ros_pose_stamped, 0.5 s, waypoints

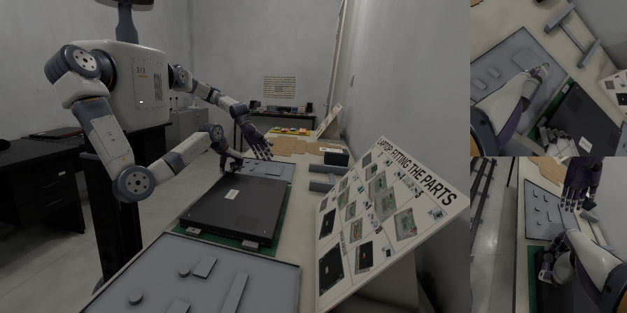R 380 154 19, 2 2 -100, 49 87 3, 14, tips 19 27 106, 18 67 108, 6 45 70, -9 41 62, -21 41 56. L 465 257 110, 30 -81 -50, -54 -58 61, 30, tips 56 -104 74, 27 -143 97, 4 -154 102, -18 -145 97, -40 -123 85. Base. Camera 688 -690 380, -31 90 -30, 94 33 3
right_pose: {position: {x: 0.3796, y: 0.1542, z: 0.0193}, orientation: {x: 0.256, y: 0.967, z: 0.013, w: 0.005}}
right_gripper: {position: 0.0144}
right_thumb: {thumb_x: 0.0191, thumb_y: 0.0269, thumb_z: 0.1064}
right_index: {index_x: 0.0179, index_y: 0.0672, index_z: 0.1082}
right_middle: {middle_x: 0.0063, middle_y: 0.0455, middle_z: 0.0695}
right_ring: {ring_x: -0.0095, ring_y: 0.0408, ring_z: 0.0619}
right_little: {little_x: -0.0214, little_y: 0.0409, little_z: 0.0559}
left_pose: {position: {x: 0.4653, y: 0.2566, z: 0.1103}, orientation: {x: 0.847, y: -0.184, z: 0.267, w: 0.421}}
left_gripper: {position: 0.0295}
left_thumb: {thumb_x: 0.0559, thumb_y: -0.1040, thumb_z: 0.0741}
left_index: {index_x: 0.0268, index_y: -0.1434, index_z: 0.0971}
left_middle: {middle_x: 0.0043, middle_y: -0.1537, middle_z: 0.1017}
left_ring: {ring_x: -0.0177, ring_y: -0.1450, ring_z: 0.0974}
left_little: {little_x: -0.0397, little_y: -0.1229, little_z: 0.0853}
base: {forward: 0.0000, left: 0.0000, turn_left: 0.000}

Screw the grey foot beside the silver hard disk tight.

right_pose: {position: {x: 0.3798, y: 0.1538, z: 0.0192}, orientation: {x: 0.256, y: 0.967, z: 0.013, w: 0.005}}
right_gripper: {position: 0.0029}
right_thumb: {thumb_x: 0.0072, thumb_y: 0.0356, thumb_z: 0.1055}
right_index: {index_x: 0.0282, index_y: 0.0575, index_z: 0.1064}
right_middle: {middle_x: 0.0063, middle_y: 0.0454, middle_z: 0.0696}
right_ring: {ring_x: -0.0095, ring_y: 0.0408, ring_z: 0.0620}
right_little: {little_x: -0.0213, little_y: 0.0409, little_z: 0.0560}
left_pose: {position: {x: 0.4654, y: 0.2564, z: 0.1104}, orientation: {x: 0.847, y: -0.184, z: 0.267, w: 0.420}}
left_thumb: {thumb_x: 0.0567, thumb_y: -0.1040, thumb_z: 0.0738}
left_index: {index_x: 0.0269, index_y: -0.1434, index_z: 0.0972}
left_middle: {middle_x: 0.0043, middle_y: -0.1528, middle_z: 0.1026}
left_ring: {ring_x: -0.0176, ring_y: -0.1447, ring_z: 0.0977}
left_little: {little_x: -0.0397, little_y: -0.1225, little_z: 0.0853}
base: {forward: 0.0000, left: -0.0001, turn_left: 0.000}
